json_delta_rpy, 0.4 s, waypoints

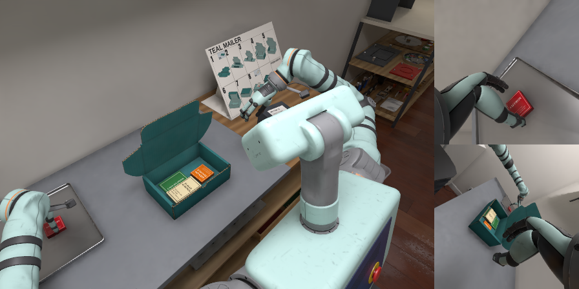R 444 -235 1044, 28 9 -96, 17 98 14, 36, tips 12 15 104, 17 64 105, 4 64 105. L 648 369 896, 1 1 -100, -100 8 -1, 66, tips 13 0 105, 17 -79 106, 3 -79 105. Base. Camera 23 332 1575, 52 -51 -68, -70 -71 0

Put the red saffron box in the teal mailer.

{"right": {"position": {"x": 0.3, "y": 0.0, "z": -0.1}, "thumb": {"thumb_x": -0.2, "thumb_y": -0.2, "thumb_z": 0.0}, "index": {"index_x": 0.0, "index_y": 0.1, "index_z": 0.0}, "middle": {"middle_x": 0.0, "middle_y": 0.1, "middle_z": 0.0}}, "left": {"position": {"x": 5.1, "y": 3.4, "z": -31.0}, "rotation": {"roll": 0.3, "pitch": -0.3, "yaw": 0.1}, "thumb": {"thumb_x": 0.1, "thumb_y": 0.0, "thumb_z": 0.0}, "index": {"index_x": -0.1, "index_y": -0.2, "index_z": 0.0}, "middle": {"middle_x": 0.1, "middle_y": -0.2, "middle_z": 0.0}}}
